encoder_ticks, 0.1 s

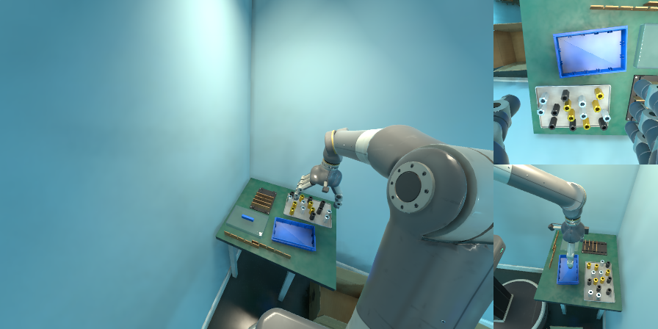R joints 2 17 8 100 -23 74 -98, 577 46 1078, 0 1 -100, 11 99 0, 140, tips 0 -83 177, 30 80 179, 0 80 179, -30 80 179. Torso joints 755. Base. Camera 22 184 1637, 75 25 -62, 32 -95 0
2067,2243,2138,3188,1787,2892,939,140,0,-83,177,30,80,179,0,80,179,-30,80,179,755,0,0,2048

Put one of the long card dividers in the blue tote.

2030,2235,2136,3232,1812,2841,1085,125,0,-75,176,30,70,178,0,70,178,-30,70,178,755,0,0,2048
